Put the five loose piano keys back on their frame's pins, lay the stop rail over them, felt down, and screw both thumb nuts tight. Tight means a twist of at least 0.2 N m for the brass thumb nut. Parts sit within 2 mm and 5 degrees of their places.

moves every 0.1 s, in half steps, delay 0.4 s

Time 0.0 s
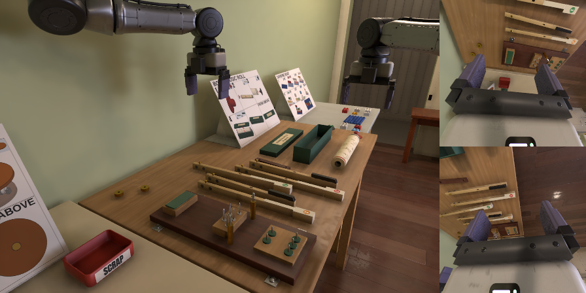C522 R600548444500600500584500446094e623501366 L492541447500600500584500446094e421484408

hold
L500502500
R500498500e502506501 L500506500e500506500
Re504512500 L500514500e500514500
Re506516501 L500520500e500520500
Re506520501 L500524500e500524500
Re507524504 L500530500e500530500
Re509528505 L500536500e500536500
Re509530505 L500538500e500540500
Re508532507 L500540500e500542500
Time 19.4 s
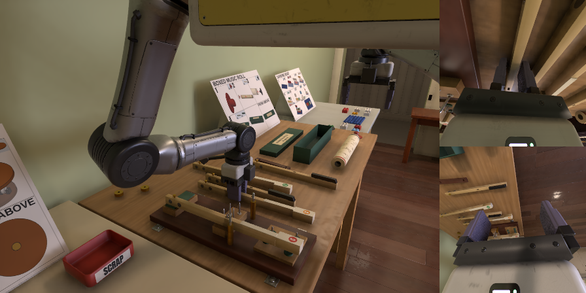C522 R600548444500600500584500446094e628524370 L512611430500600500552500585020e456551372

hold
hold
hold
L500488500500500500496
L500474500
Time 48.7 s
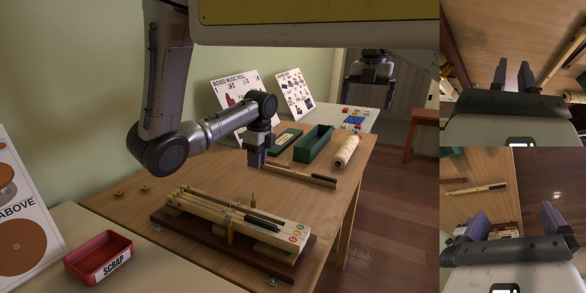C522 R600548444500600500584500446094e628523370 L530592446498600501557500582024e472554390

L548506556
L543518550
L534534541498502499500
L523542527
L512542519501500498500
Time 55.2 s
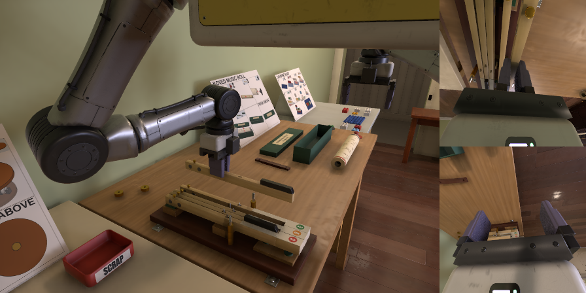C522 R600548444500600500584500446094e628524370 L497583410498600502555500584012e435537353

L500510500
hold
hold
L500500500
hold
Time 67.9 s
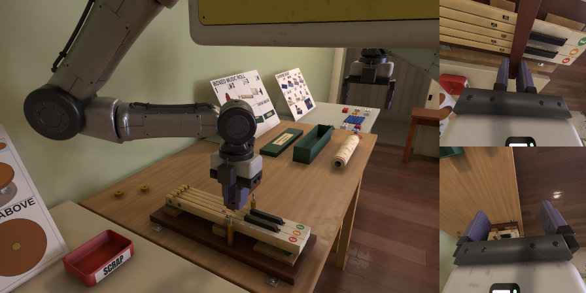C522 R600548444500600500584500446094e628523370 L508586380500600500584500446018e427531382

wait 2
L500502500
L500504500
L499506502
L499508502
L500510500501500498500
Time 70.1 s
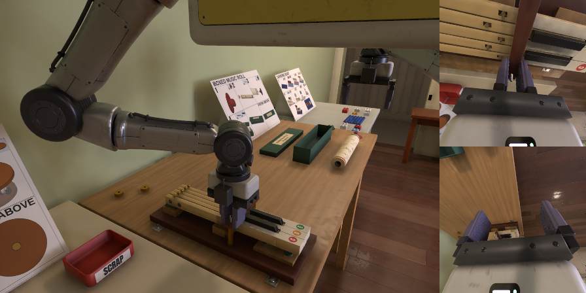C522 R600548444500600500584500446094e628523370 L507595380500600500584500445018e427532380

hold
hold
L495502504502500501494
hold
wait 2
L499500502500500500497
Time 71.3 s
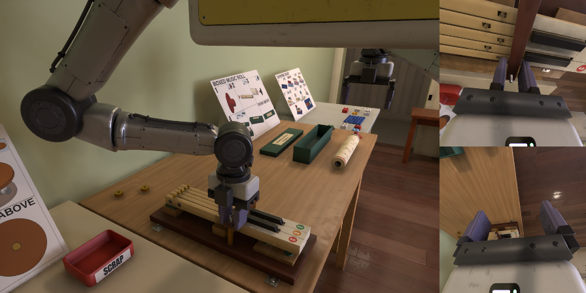C522 R600548444500600500584500446094e628523370 L507596380501600500584500445025e427532380

L493450505500498500518
L479462525500488500500
L460482541500478500500e466458531
L447496555500470500500
L441500558500468500500
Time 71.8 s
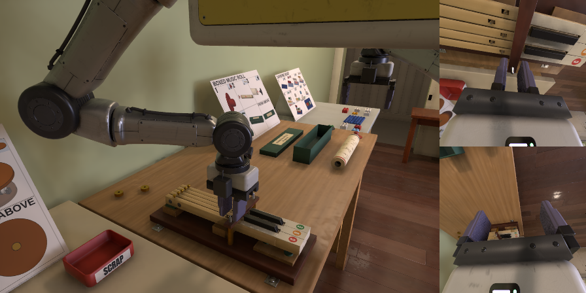C522 R600548444500600500584500446094e628523370 L507588380501600501584500446023e425530382

L440502560500468500500
L440504560500470500500
L441504561499470502500
L441504561500470500500
L441504561500470500500
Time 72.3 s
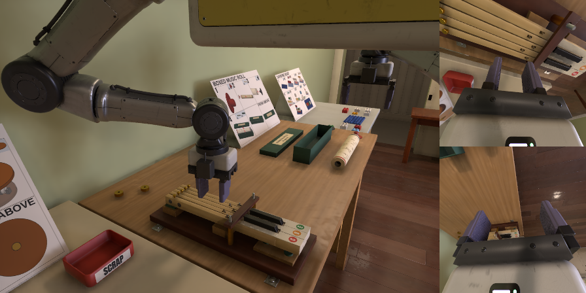C522 R600548444500600500584500446094e628524370 L494586393501600501595499468041e415516389

L440504560500470500500
L441504561500468500500
L441504561500468500500
L441504561500470500500
L441506561502470501500e499448537
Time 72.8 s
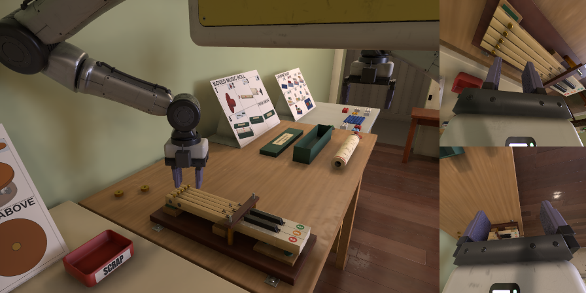C522 R600548444500600500584500446094e628524370 L478587409500600500600500494041e408499398

L442506559502470501500e500450535
L442504559500470500500e502456529
L442504559499470502500
L442506559499470502500e497484501
L445512554500472500500e494506483
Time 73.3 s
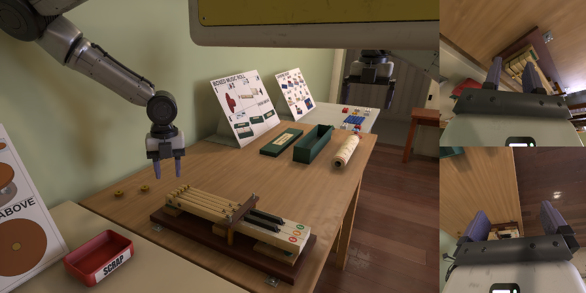C522 R600548444500600500584500446094e628524370 L463588424500600501597500522041e407484407

L451524545500476500500
L459546534500486500500
L470564524
L480564514
L486554508
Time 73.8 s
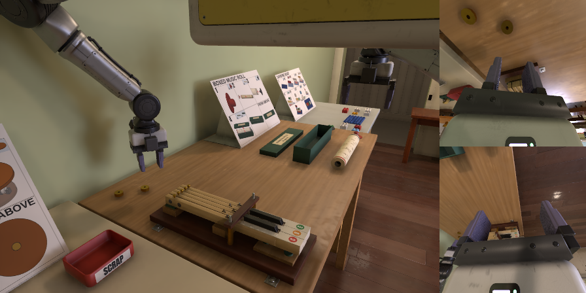C522 R600548444500600500584500446094e628524370 L448591438500600500589500546041e407482408

L489536507
L493522505
L496510502
hold
L500500500
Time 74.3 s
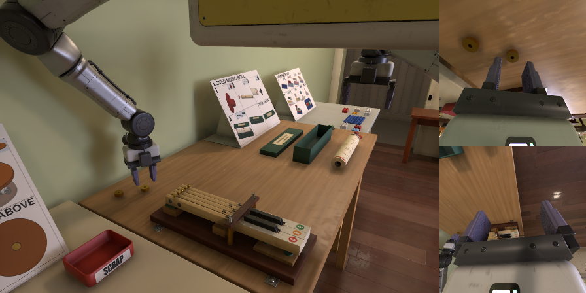C522 R600548444500600500584500446094e628524370 L443605442500600500588500548041e409495404

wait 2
L500504500
L500508500
L500514500
L500518500
L500518500500502500500
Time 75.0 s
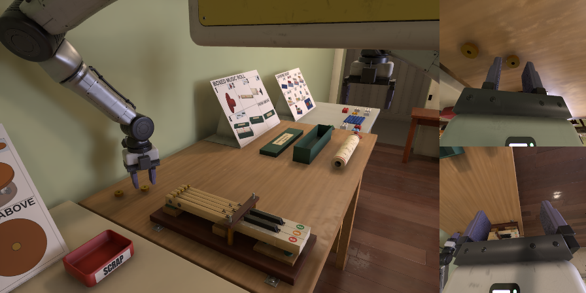C522 R600548444500600500584500446094e628524370 L442606442500600500588500548041e409497403

L500516500
L499512502
L500508500
hold
hold
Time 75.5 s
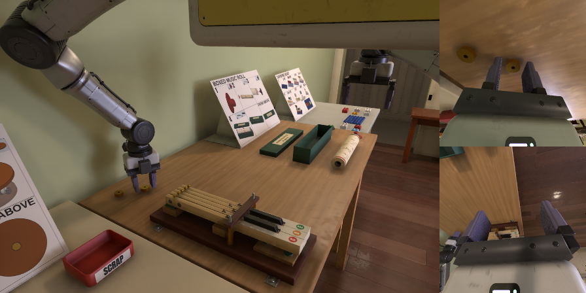C522 R600548444500600500584500446094e628524370 L442610442500600500588500547041e411501402

L500500500500500500496
hold
L500500500
hold
L500500500500500500496
hold
L500500500500500500496
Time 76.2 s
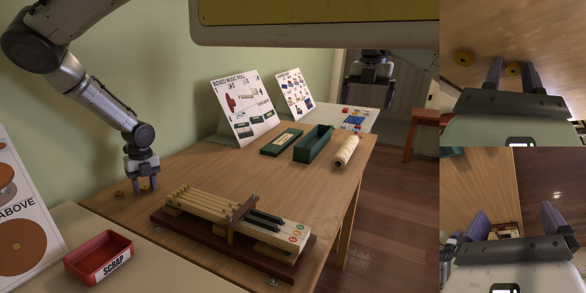C522 R600548444500600500584500446094e628524370 L442612442500600500588500547040e411502402

hold
L500500500500500500496
hold
L500500500500500500496
hold
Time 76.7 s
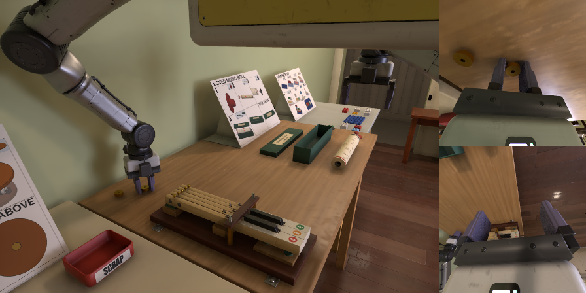C522 R600548444500600500584500446094e628524370 L442612442500600500588500547028e411502402

L500500500500500500496
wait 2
L500488500
L500474500
L503458499500500500506
L507448495
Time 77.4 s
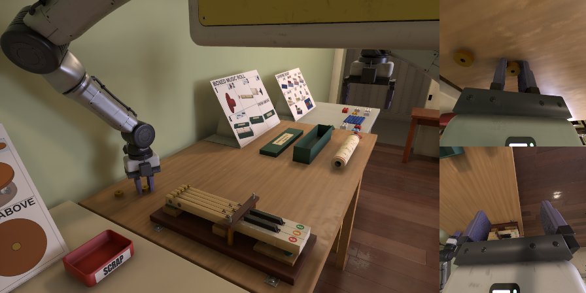C522 R600548444500600500584500446094e628524370 L442612442500600500588500547025e411502402

L524446486500494500500
L541450478500488500500
L552458470500484500500
L558464469500484500500
L561466466500482500500
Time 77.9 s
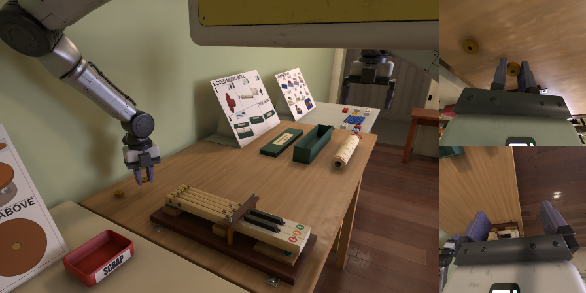C522 R600548444500600500584500446094e628524370 L444601441500600500587500548024e408492405

L563466467500482500500
L565468468500482500500
L565472468500482500500
L567480465498482499500
L566488462498482499500
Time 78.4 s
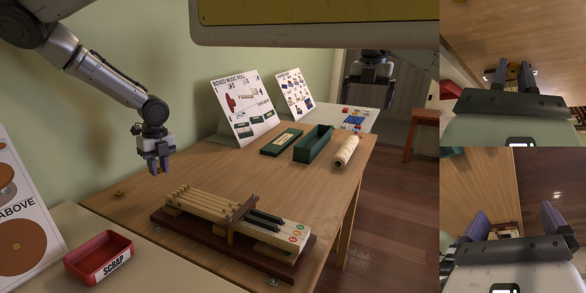C522 R600548444500600500584500446094e628524370 L459591433500600500579500561024e407491401

L568494463500480500500e521562473
L566498462500480500500e526566471
L569498461500482500500e530570469
L568498459501482498500e535572465
L568498459501480498500e539570465
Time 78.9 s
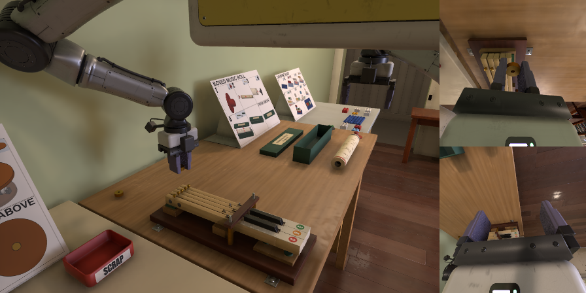C522 R600548444500600500584500446094e628523370 L476586425500600500568500574024e410504395

L567500460500480500500
L569498461500482500500
L569498461500480500500
L569498461500480500500
L568498463500480500500
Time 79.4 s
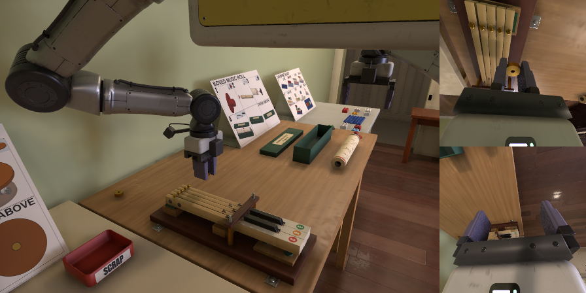C522 R600548444500600500584500446094e628524370 L494586414500600500554500584024e420522386

L568498463500482500500e563554472
L565498464498482499500e562546473
L552502470498486499500
L538506478500488500500
L519512488
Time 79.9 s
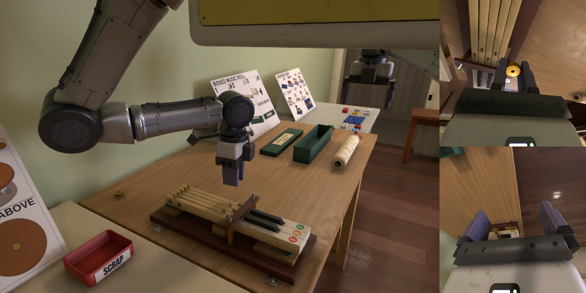C522 R600548444500600500584500446094e628524370 L512585405500600500538500592024e435539377

L507514495
L500510500
hold
hold
hold
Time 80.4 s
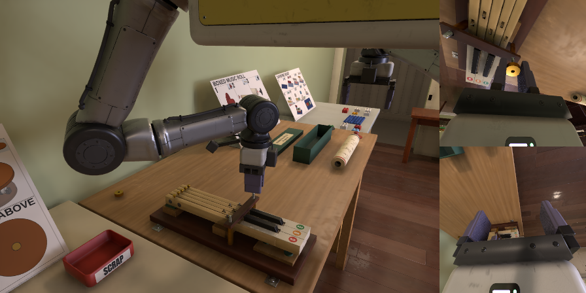C522 R600548444500600500584500446094e628523370 L521587400500600500530500595024e444545373

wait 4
L500502500
hold
L498504499
L498504499
L497506501
L500506500
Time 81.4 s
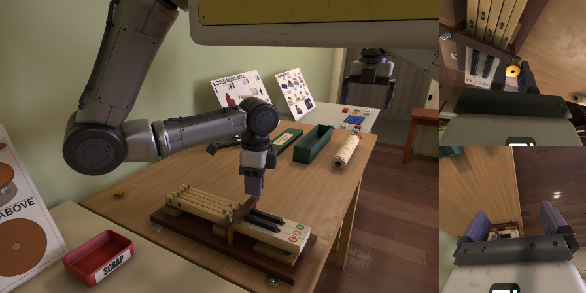C522 R600548444500600500584500446094e628523370 L521588400500600500530500595024e444545372

L500506500
L500506500
hold
L500502500
hold
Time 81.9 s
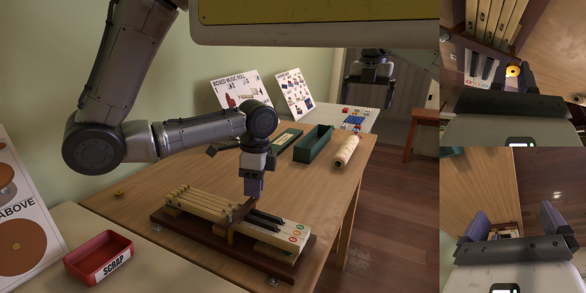C522 R600548444500600500584500446094e628523370 L520590400500600500530500595024e444544372

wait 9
L500502500
L500504500
L500504500
hold
L500502500
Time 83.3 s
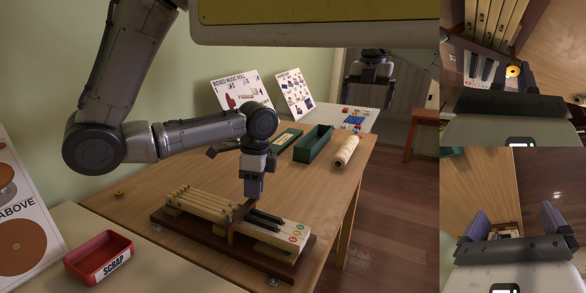C522 R600548444500600500584500446094e628523370 L520590400500600500530500595024e444544372

hold
hold
hold
hold
hold
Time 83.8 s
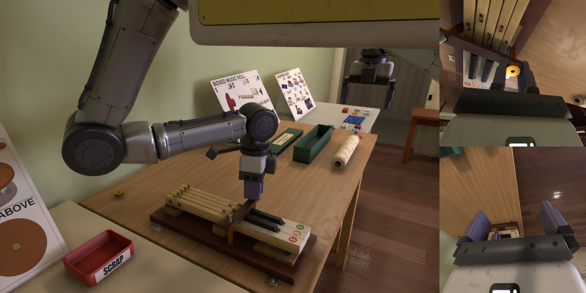C522 R600548444500600500584500446094e628523370 L520591400500600500530500595024e444545372

hold
hold
hold
hold
L500502500
L500504500
hold
L498504499
hold
L498504499
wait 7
L498504499500520500508
L498504499500546500500e486490548
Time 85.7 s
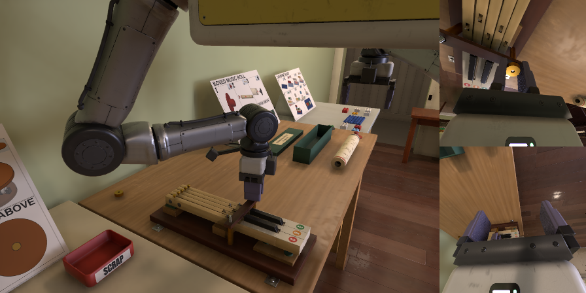C522 R600548444500600500584500446094e628523370 L521592400500600500530500595024e444544372

L498504499500574500500
L500504500500594500500
L500504500499604502500e487476590
L500504500499606502500
L500504500500606500500
L500502500500608500500
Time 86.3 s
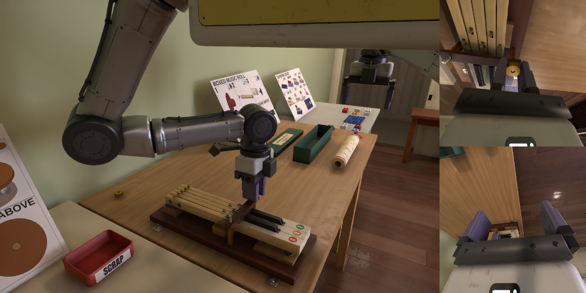C522 R600548444500600500584500446094e628524370 L521592400500600500570499571024e440542384

L500502500500608500500
L500502500500606500500e508474570
L500502500500606500500
L500502500500606500500
L502502501500606500500
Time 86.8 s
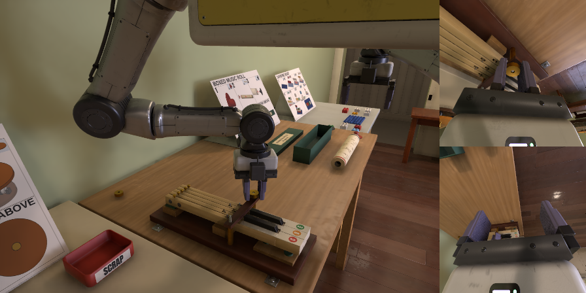C522 R600548444500600500584500446094e628524370 L520592400500600500599500485024e440535403

L502502501500606500500
L502502501500606500500
L503502499500606500500
L503502499500606500500
L503502499500606500500
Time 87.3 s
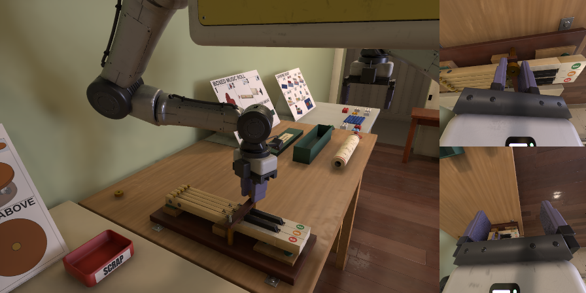C522 R600548444500600500584500446094e628524370 L520592400500600500546500411024e442530418

L503502499500606500500
L501502498500604500500e524480542
L501502498500604500500
L501502498500606500500
L501502498500606500500
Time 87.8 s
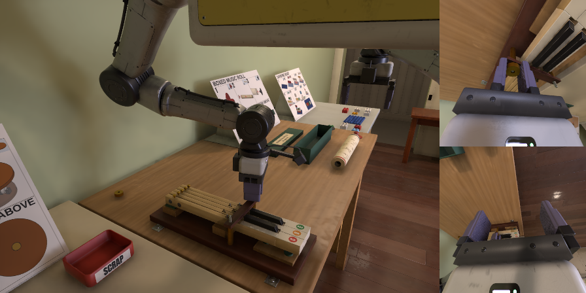C522 R600548444500600500584500446094e628524370 L520592400500600500454500411024e447525428

L501502498499606502500
L501502498499604502500
L501502498500604500500
L501500498498602499500
L499500497498596499500
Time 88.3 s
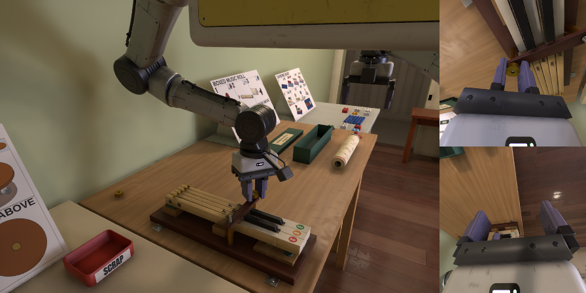C522 R600548444500600500584500446094e628524371 L520592400499600500401500485024e453520437

L499500497500576500500
L499500497500556500500
L499500497500530500500
hold
hold
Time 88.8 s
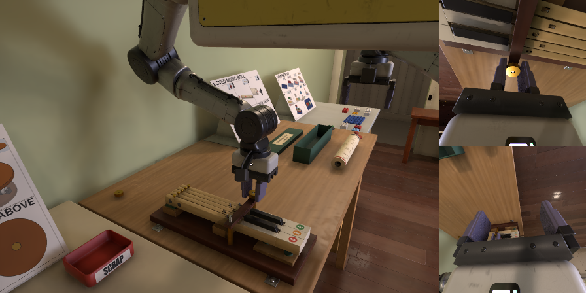C522 R600548444500600500584500446094e628524371 L520592400500600500423500564024e459515444

hold
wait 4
L499500497499520502500
L499500497499544502500
L499500497500570500500e533480524
L499500497498588499500
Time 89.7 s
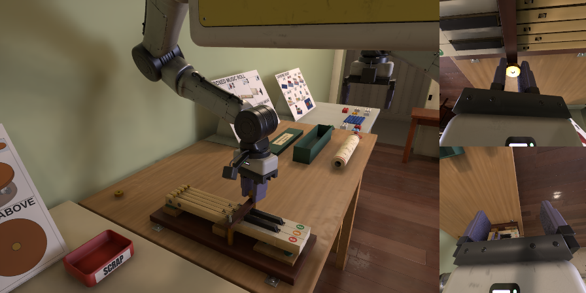C522 R600548444500600500584500446094e628524371 L520592400500600501433500574024e460514445

L499500497498596499500
L498500499500592500500
L498500499500574500500
L498500499499554502500
L498500499499530502500
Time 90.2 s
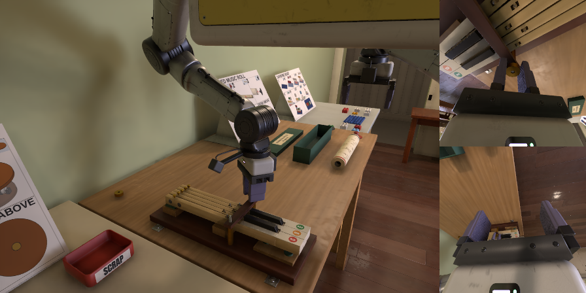C522 R600548444500600500584500446094e628523370 L521592400500600500489500599024e468509451

hold
hold
L498500499500500500514
L498500499500500500510
hold
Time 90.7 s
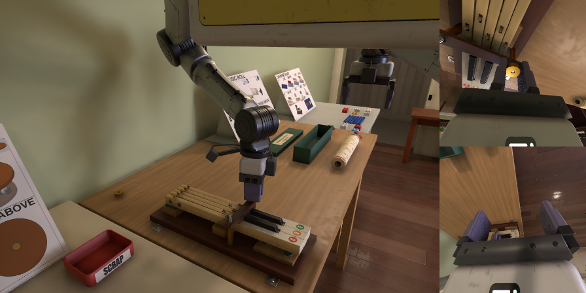C522 R600548444500600500584500446094e628524370 L521592400500600500531500595024e475506454

hold
hold
L502500501
hold
hold
L500500500500478500500
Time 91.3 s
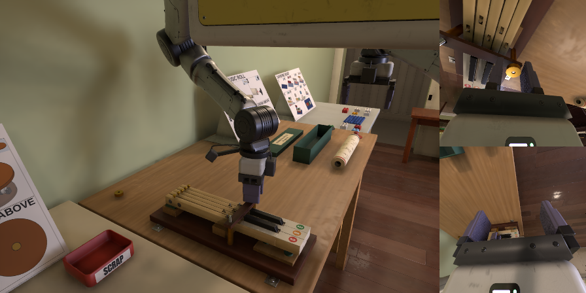C522 R600548444500600500584500446094e628524370 L520592400500600500531500595034e475506454

L500500500500452500500
L500500500500422500500
L500500500500402500500
L500500500502392501500
L500500500502390501500
L500500500501390498500
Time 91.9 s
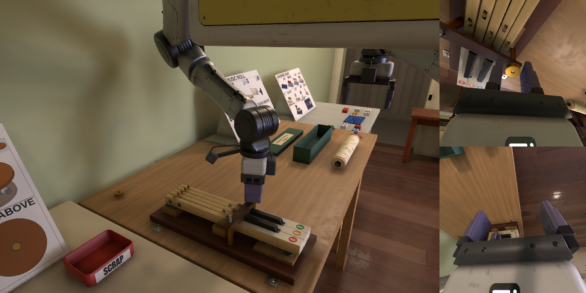C522 R600548444500600500584500446094e628524370 L520592400500600500509500600034e470508452

L500502500501390498500
L500502500500390500500
L500500500500390500500
L500500500500390500500
L500500500500392500500
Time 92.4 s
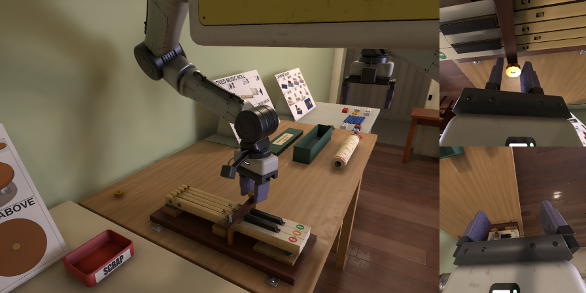C522 R600548444500600500584500446094e628524370 L520592400500600500423500563034e458515443

L500500500502390501500
L500500500502390501500
L500500500500390500500
L500500500500390500500e481518468
L500500500500390500500
